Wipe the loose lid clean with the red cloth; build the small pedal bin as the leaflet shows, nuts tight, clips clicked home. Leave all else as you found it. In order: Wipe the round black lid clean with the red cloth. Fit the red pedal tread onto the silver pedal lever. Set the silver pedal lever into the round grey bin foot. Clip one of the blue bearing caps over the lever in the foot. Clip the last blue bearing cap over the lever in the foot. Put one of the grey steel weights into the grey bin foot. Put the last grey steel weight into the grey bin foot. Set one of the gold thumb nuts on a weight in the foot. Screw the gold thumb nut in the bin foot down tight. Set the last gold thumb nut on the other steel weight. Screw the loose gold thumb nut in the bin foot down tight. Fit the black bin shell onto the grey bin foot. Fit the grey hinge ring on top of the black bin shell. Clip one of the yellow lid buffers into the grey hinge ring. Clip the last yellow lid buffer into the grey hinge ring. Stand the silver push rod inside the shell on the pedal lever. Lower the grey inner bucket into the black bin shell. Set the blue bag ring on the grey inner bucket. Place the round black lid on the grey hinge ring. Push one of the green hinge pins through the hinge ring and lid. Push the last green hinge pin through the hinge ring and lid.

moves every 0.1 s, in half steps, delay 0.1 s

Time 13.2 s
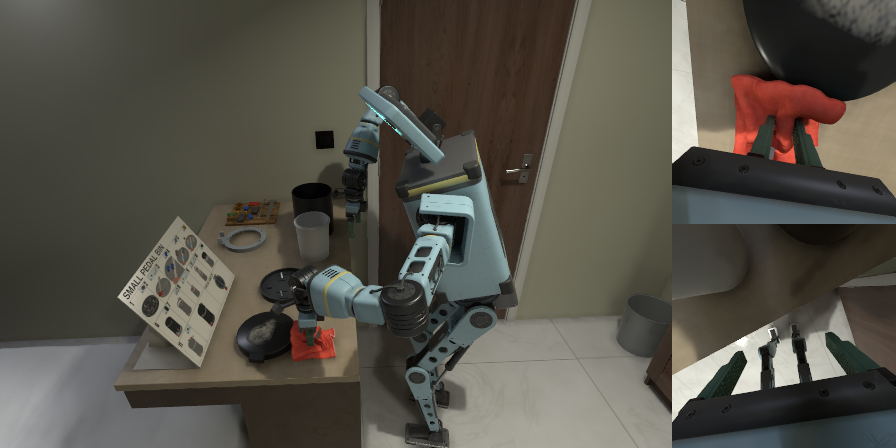C530 R511701587499600500525500597110e542585620 L473719460499600501500499600022e531648411

L501502498498500499496
hold
L498504499500500500496
hold
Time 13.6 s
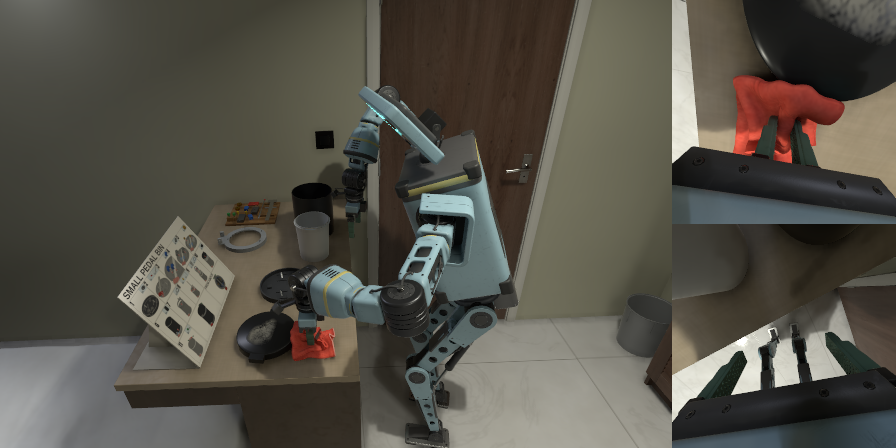C530 R511701587499600500525500597110e542585620 L473719460499600500500500600016e531648411

L501504498500500500496
hold
L501504498498500499496
hold
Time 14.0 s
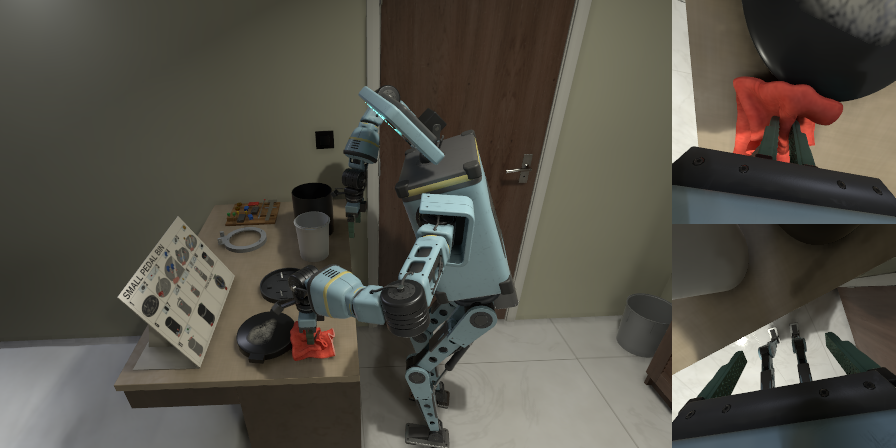C530 R511701587499600500525500597110e542585620 L473719460498600501500499600014e531648411

L501484498501500498496
L501450498
L497420500
L496406502
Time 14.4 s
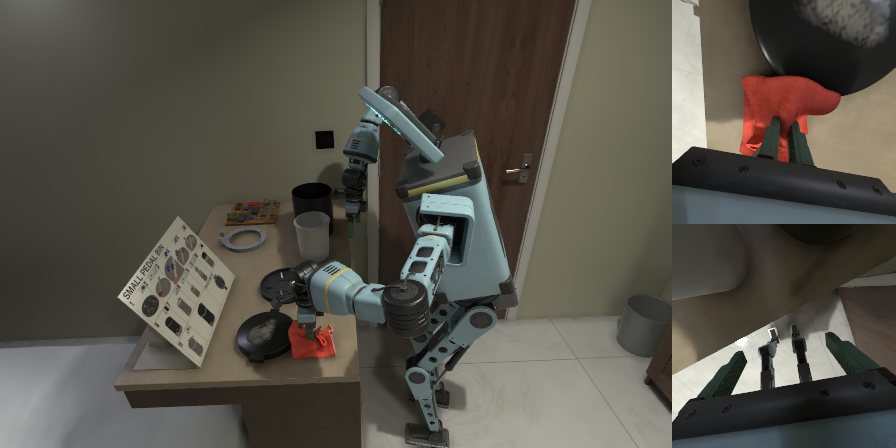C530 R511701587499600500525500597110e542585620 L473712459499600501500499600013e532648411

L482398504
L455394506
L422406511
L395428514e414468551
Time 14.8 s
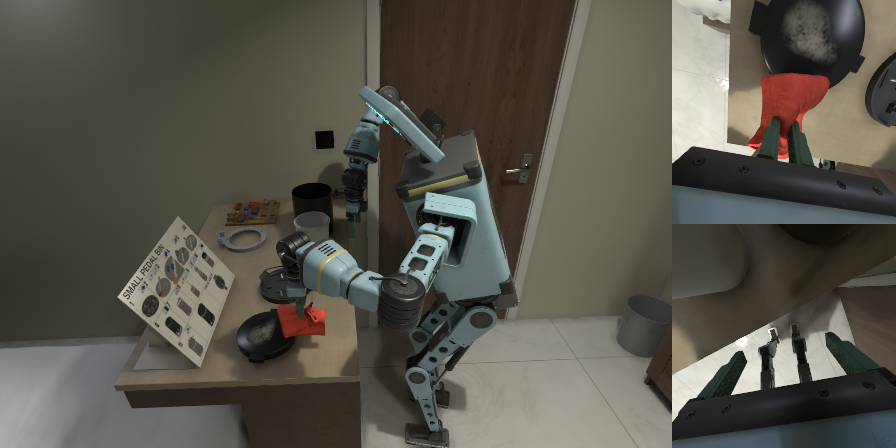C530 R511701587499600500525500597110e542585620 L466690460499600501500499600013e529645412

L382462514
L380494513
L406524509
L445540504
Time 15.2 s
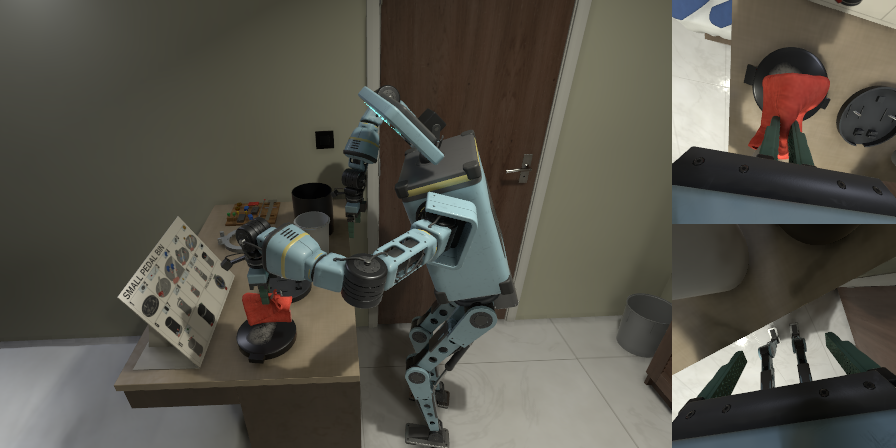C530 R511701587499600500525500597110e542585620 L441683463500600501500499600013e510640425

L478538499
L494520498
hold
hold
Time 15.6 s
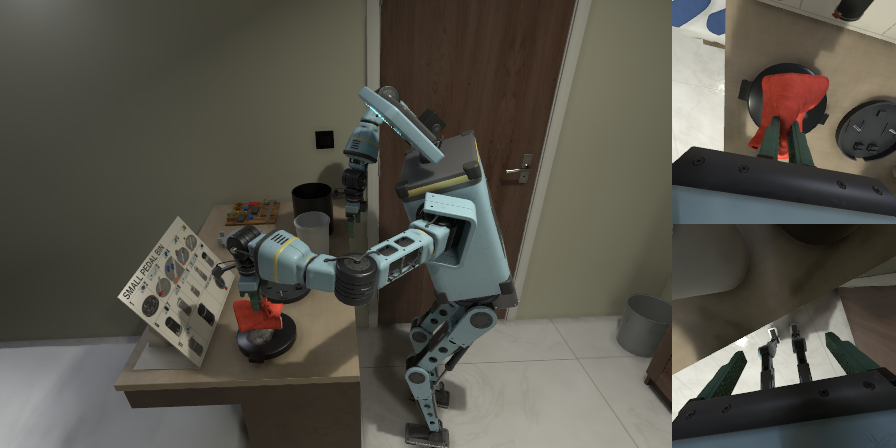C530 R511701587499600500525500597110e542585620 L436689463499600500500500600013e505641429

hold
hold
L501502498
hold
hold
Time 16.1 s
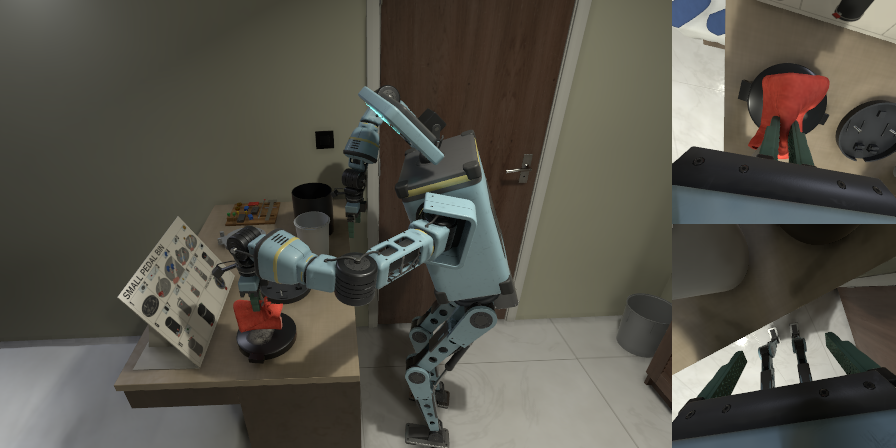C530 R511701587499600500525500597110e542585620 L437689463499600500500500600013e506641429

hold
L500526497
L499552494
L497562490e502514497
L495558486e501512498
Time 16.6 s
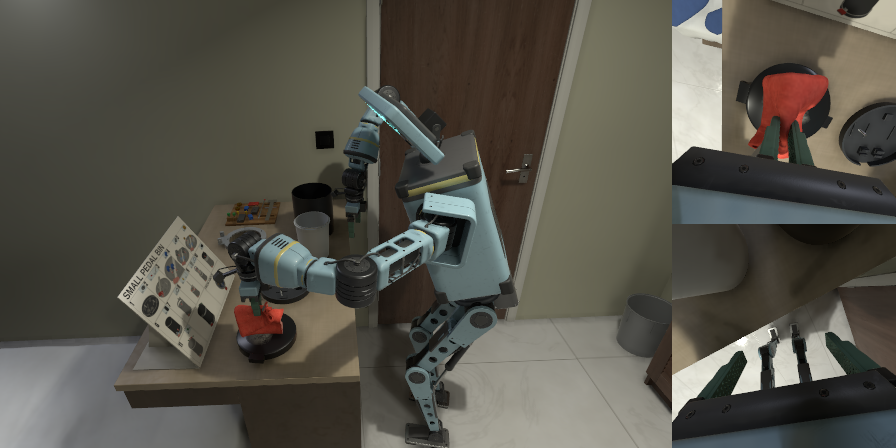C530 R511701587499600500525500597110e542585620 L436695463499600500500500600013e506643429

L500556483e508514493
L510552483
L528538499
L541520518
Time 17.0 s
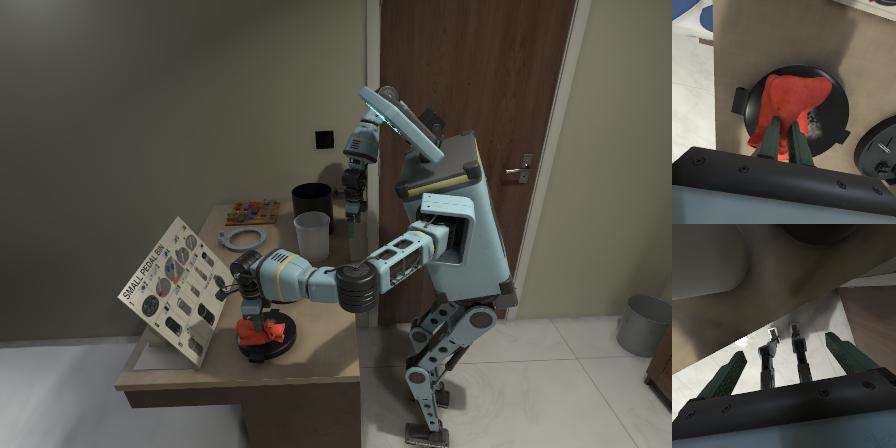C530 R511701587499600500525500597110e542585620 L437707459499600500500500600013e507646428

L536512539
L519512552
L490512550
L464510538
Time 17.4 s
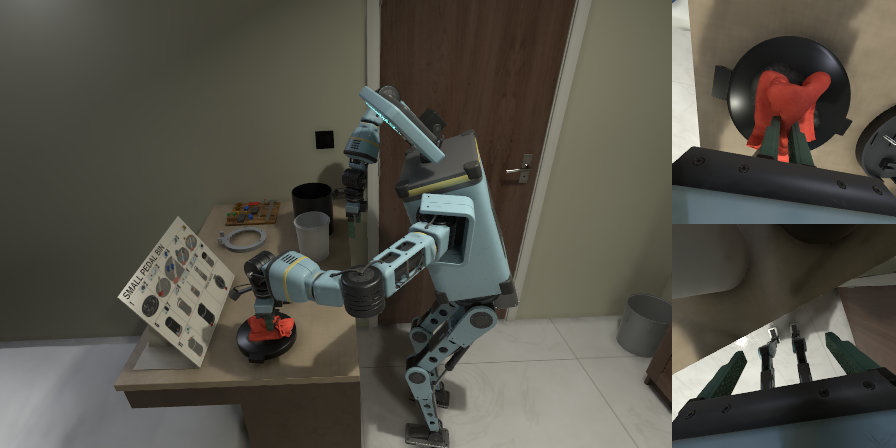C530 R511701587499600500525500597110e542585620 L444710467498600500500500600013e509648426

L449510512
L443510482
L450508457
L459508444e492498511
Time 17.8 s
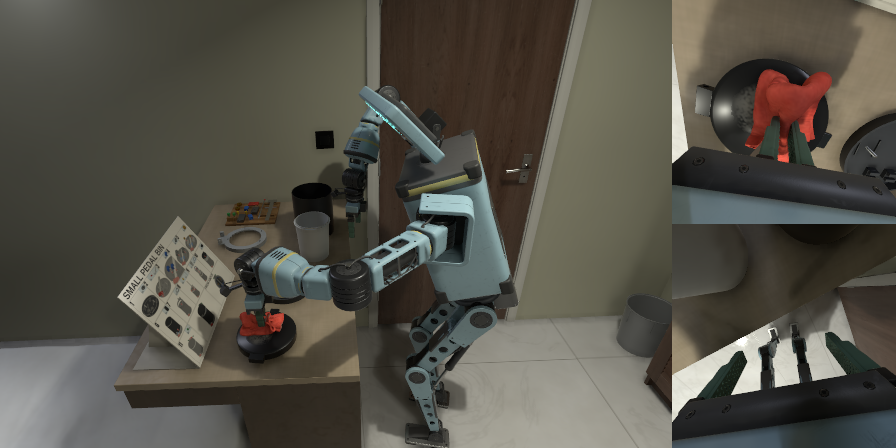C530 R511701587499600500525500597110e542585620 L434710470499600501500499600013e502648433

L476510435
L496508435
L524508448
L547510468
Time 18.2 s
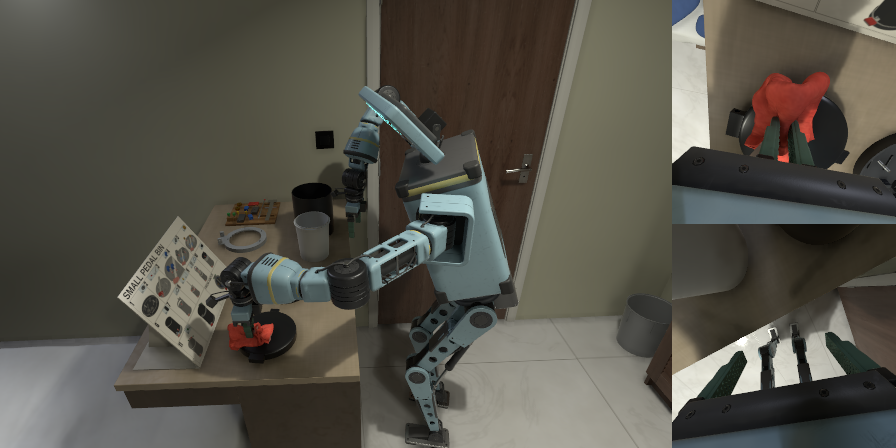C530 R511701587499600500525500597110e542585620 L429710458498600501500499600013e502648433

L557508498
L556508525
L546508545
L534508555
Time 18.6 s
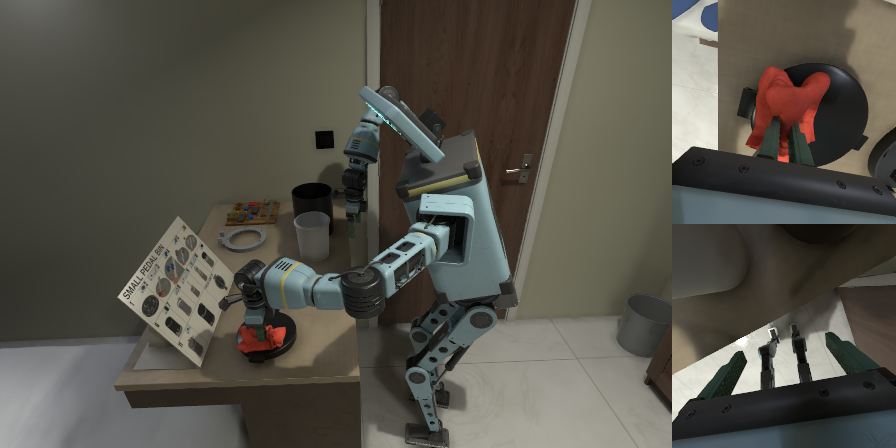C530 R511701587499600500525500597110e542585620 L440711457498600500500500600013e510648425

L513508562e484496515
L491508558
L465508536
L448508509
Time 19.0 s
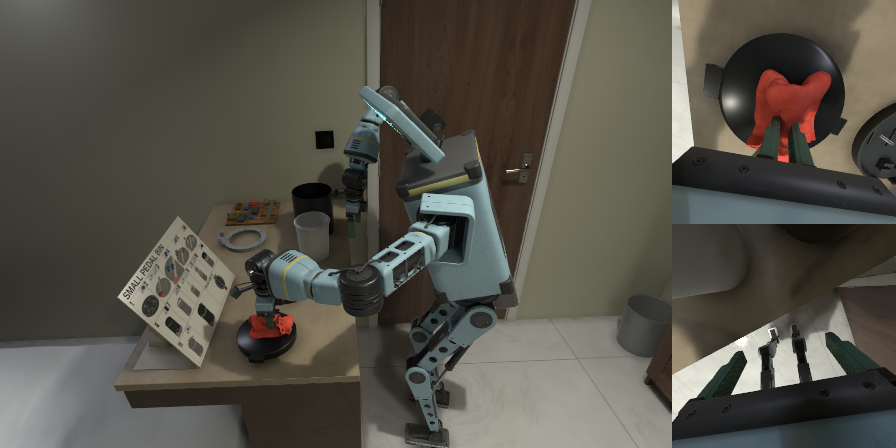C530 R511701587499600500525500597110e542584620 L443711469498600500500500600013e507647427

L446508479
L454508455
L472508441
L489508437
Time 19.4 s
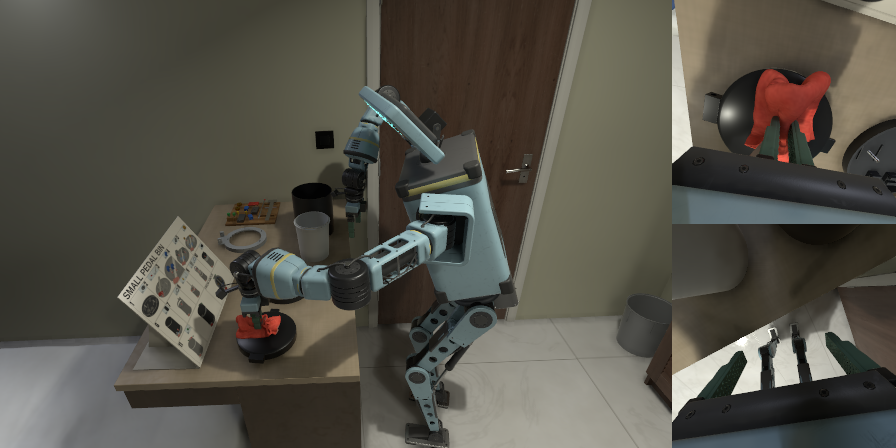C530 R511701587499600500525500597110e542584620 L432710465499600501500499600013e502648433

L518508453
L540508480
L545508514e524494475
L536508539
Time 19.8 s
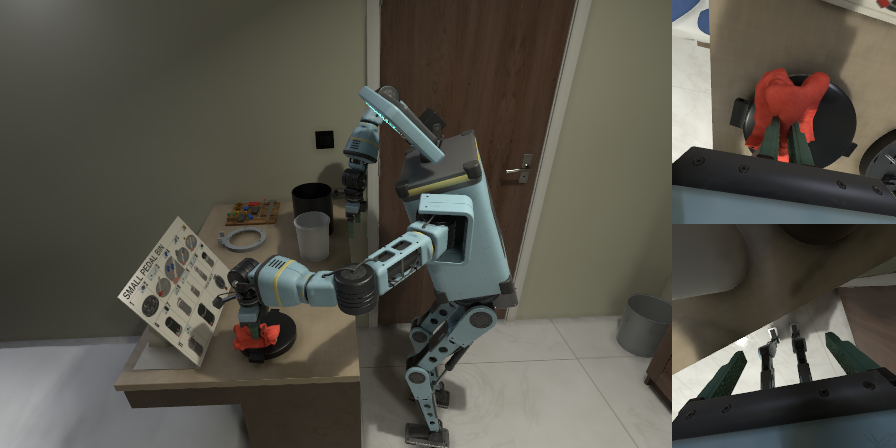C530 R511701587499600500525500597110e542585620 L435710458498600501500499600013e506648428

L508508539
L486508525
L483508512
hold
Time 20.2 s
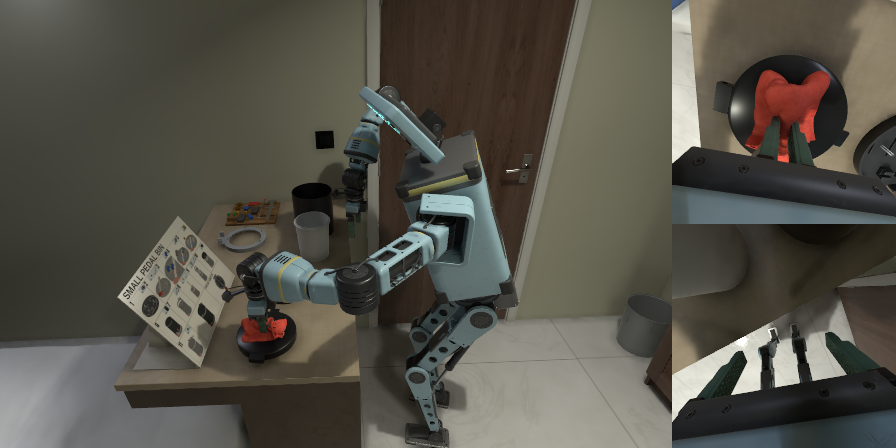C530 R511701587499600500525500597110e542585620 L438711465499600500500500600013e506648429

hold
hold
L498478499
L498446499
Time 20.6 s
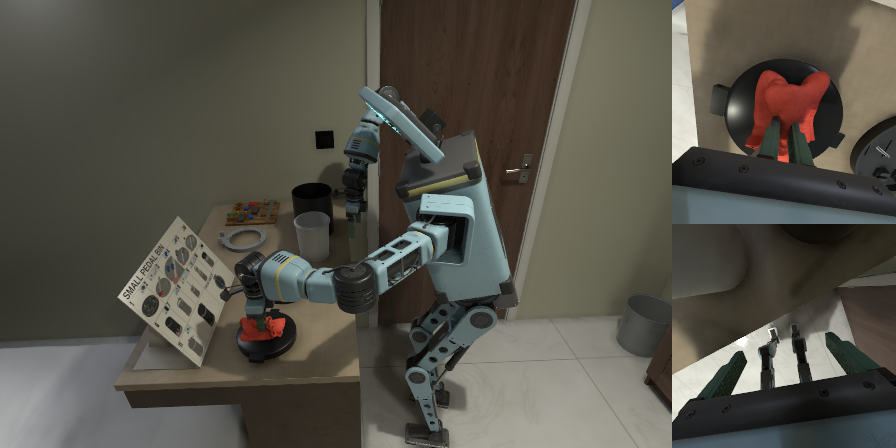C530 R511701587499600500525500597110e542585620 L437710465499600500500500600013e505648430

L498428499
L506426499
L529428494500506500500
L558434489500510500500e539476464
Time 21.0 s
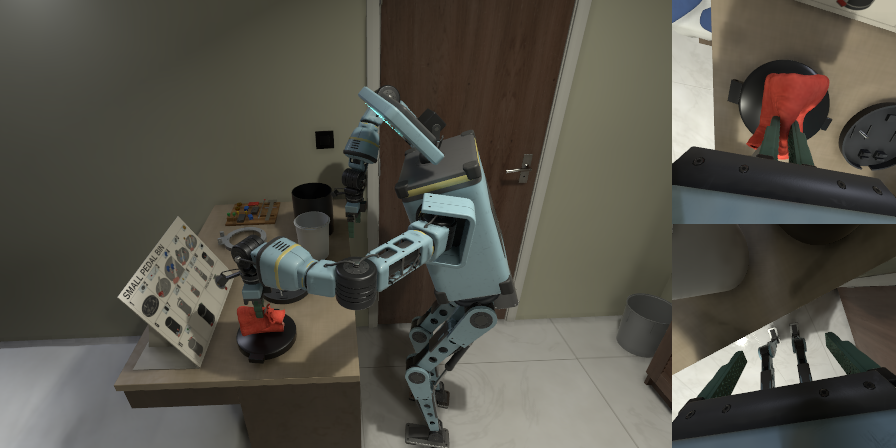C530 R511701587499600500525500597110e542585620 L438695465499600500501500600013e506644429

L588446486501514498500
L609462484501518498500
L619484481501520498500
L620504483501520498500
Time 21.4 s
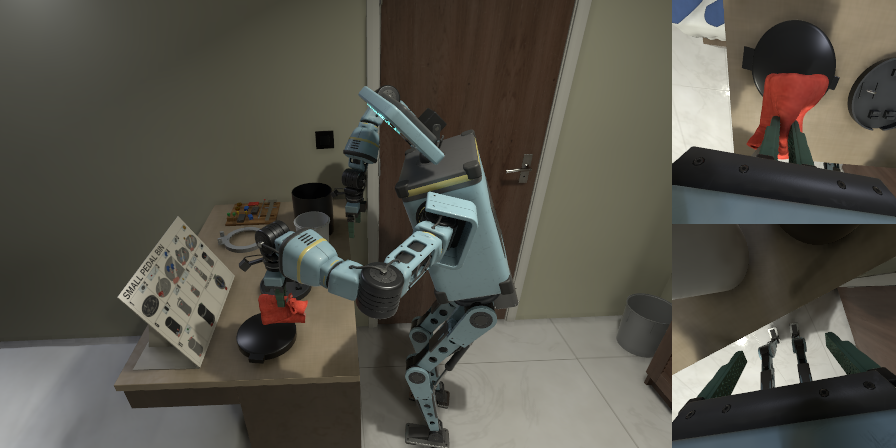C530 R511701587499600500525500597110e542585620 L458685462498600501512500599013e518642419

L614530485500518497500
L598550489500516497500
L563560492501510498500
L528564496500506500500
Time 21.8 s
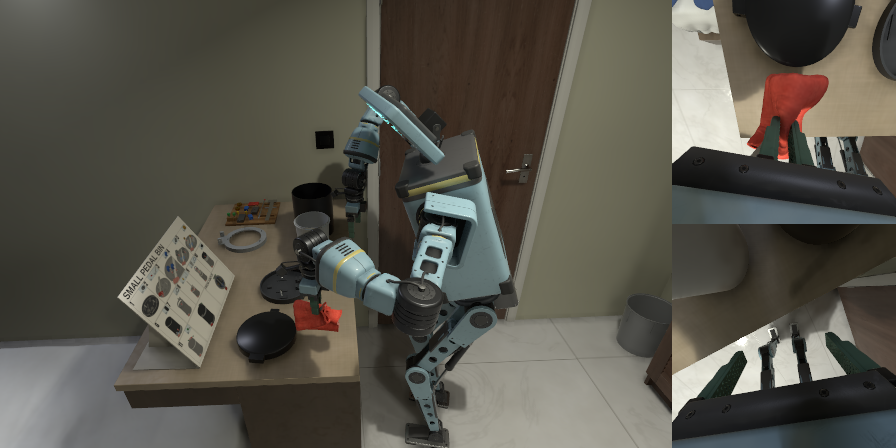C530 R511701587499600500525500597110e542585620 L481692459499600501524500597012e537646409

L507570498
L500572500
L500568500
L500558500
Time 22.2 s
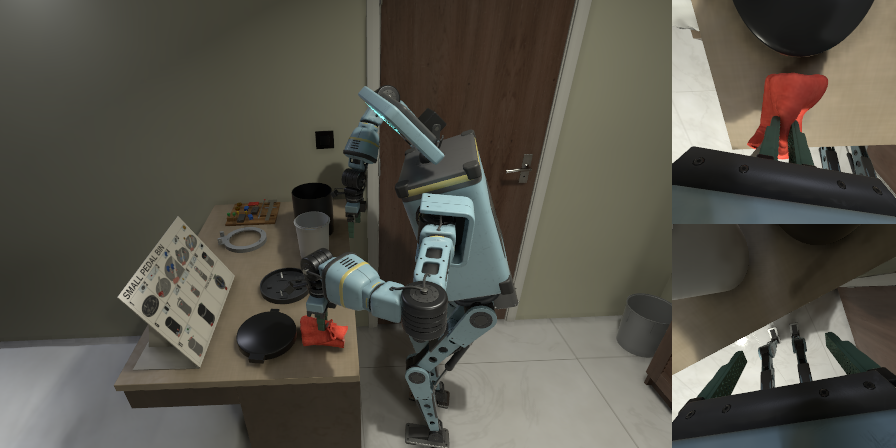C530 R511701587499600500525500597110e542585620 L483707459499600501526500597012e541647408

L500534500500500500500
hold
L500500500
hold
R499496502500500500460 L500500500500500500540
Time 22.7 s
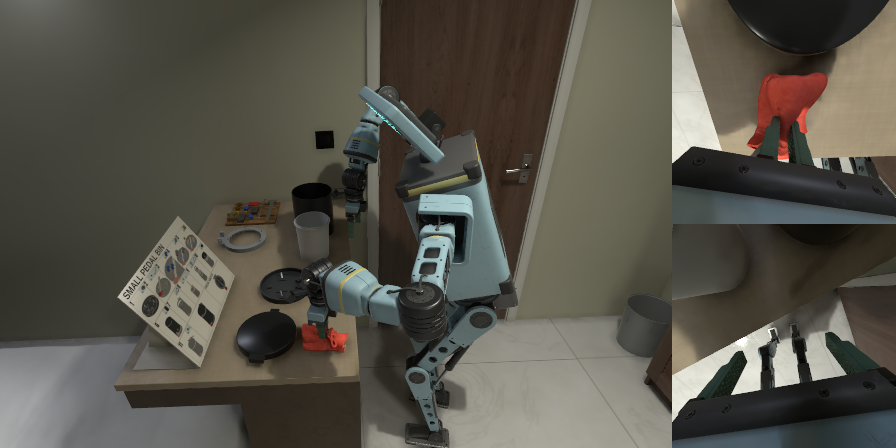C530 R511701587499600500525500597110e542585620 L483713459499600501525499597012e540648408

R496474509500500500460e512498537 L500500500500500500540
R494446518500500500460e525498574 L500500500500500500536
R491420528500500500468e536502599
R487404538e541510608
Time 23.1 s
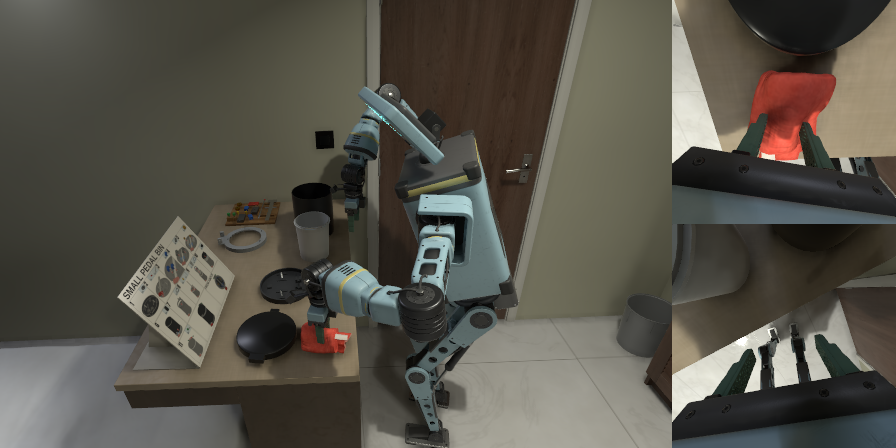C530 R510695589499600500525500597075e545584628 L483713459499600501525499597053e540648408

R484398541e541522606
R484402538e533530590 L500496500
R487420530e520532567 L500470500
R490442523e508528546 L500440500
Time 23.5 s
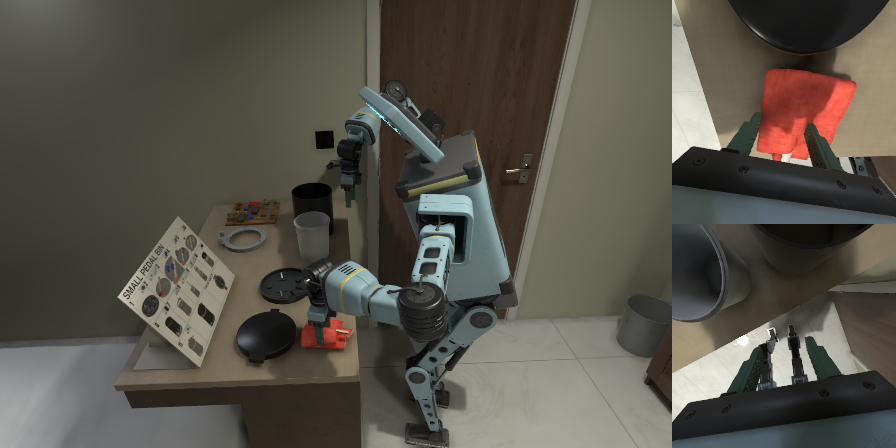C530 R507674597499600500525500597058e554588650 L483713459499600501525499597060e540648408

R495472514e502518524 L500418500
R498492503 L499410502
L500416500501502498500
L500428500
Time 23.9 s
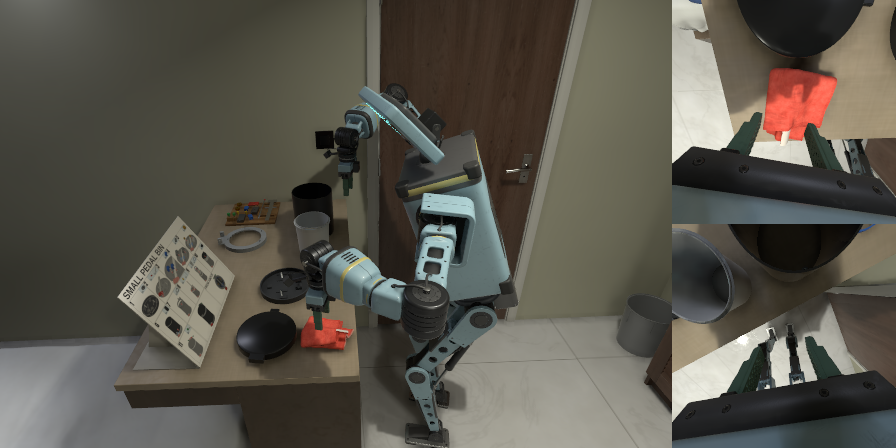C530 R506666600499600500525500597058e555592657 L483697459498600501525500597060e541647408

L500458500
L499486502
hold
hold
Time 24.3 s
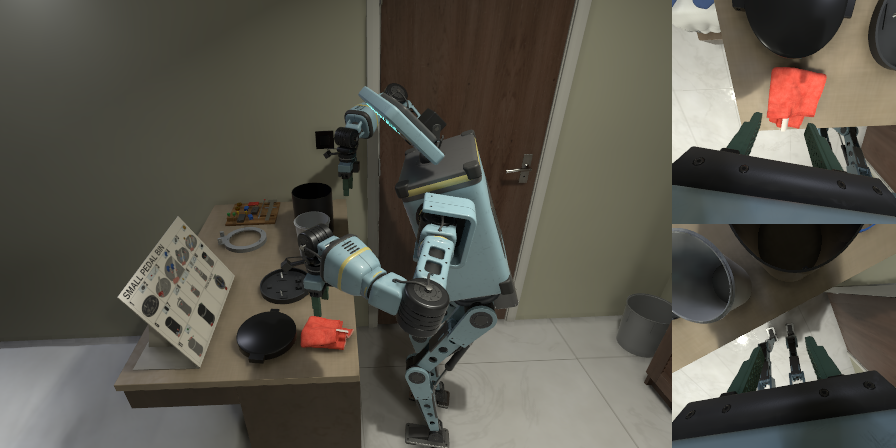C530 R506666600499600500525500597058e555592656 L483687459499600501526499597060e540646408

hold
B500499504
B500499511
B500498519
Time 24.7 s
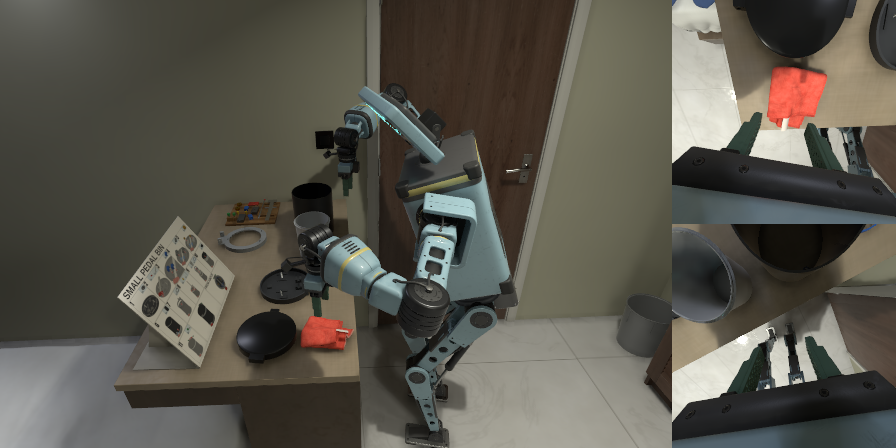C530 R505666599499600500524500597058e555592656 L483687458499600501525499597060e540646408

B501497527
B501495535
L500500500 B501495542
B501494548
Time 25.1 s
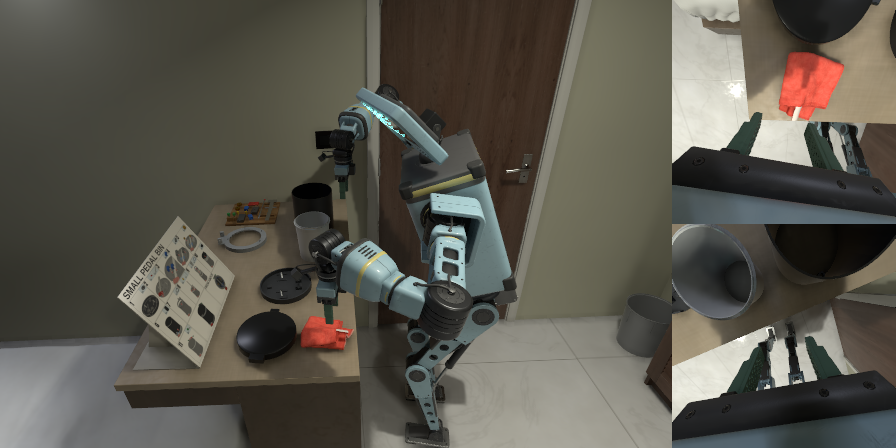C530 R500666592499600500514500599058e543592653 L494687449499600501515499599060e556646405

B501493555
B502493561
B502492566
B502492570
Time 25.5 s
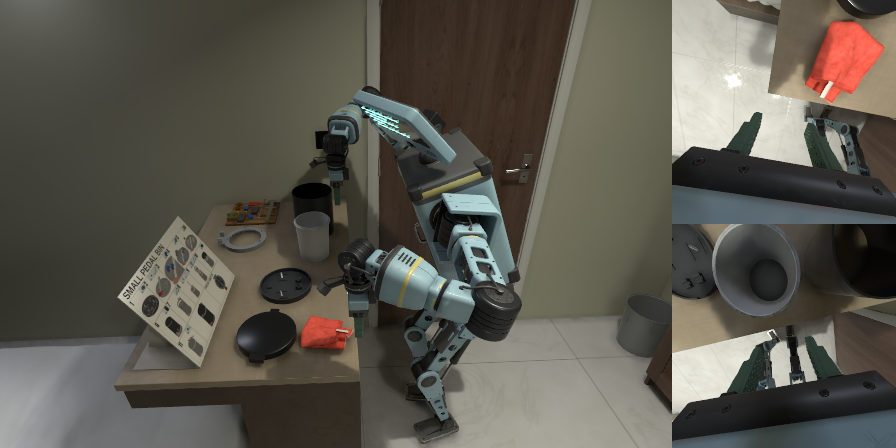C530 R494666579499600500498500600058e529592648 L510687437499600501499499600060e575646403

B502491574
B502491577
B502490580
B502490582
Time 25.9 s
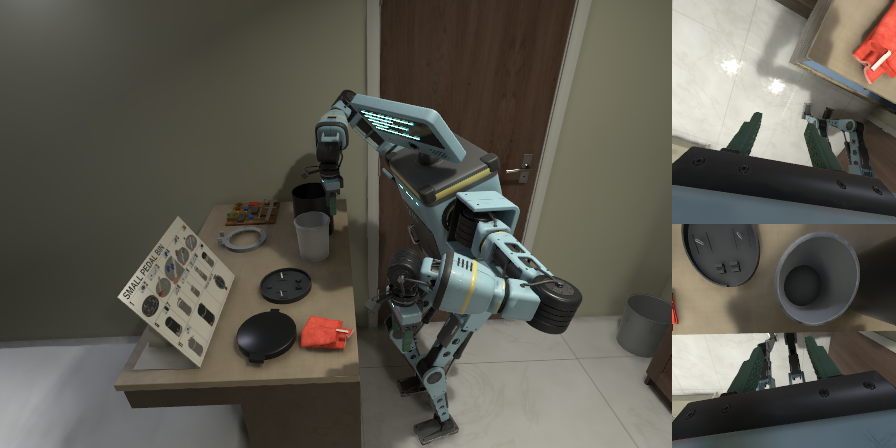C530 R489666560499600500476500597058e508592635 L537687425499600500476499597060e607646407

B502490583
B503490582
B503490582
B502491581
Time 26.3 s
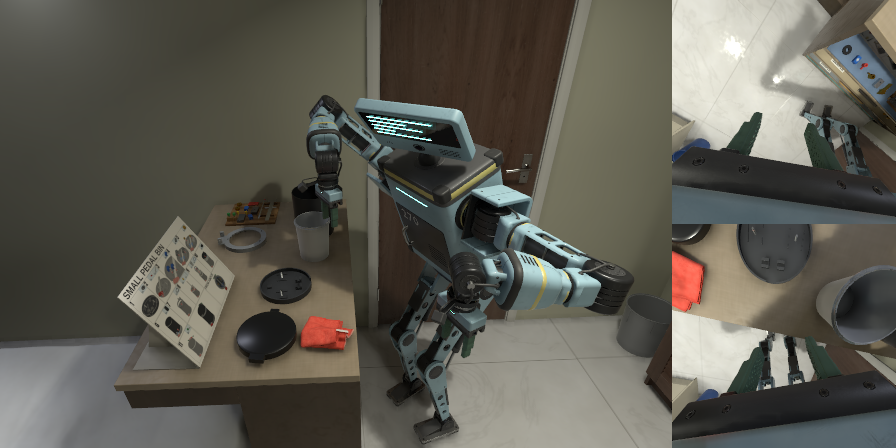C530 R489666538499600500452500588058e488592616 L568687419498600500453499588060e641646419

B502491578
B502491575
B502491572
B502492568
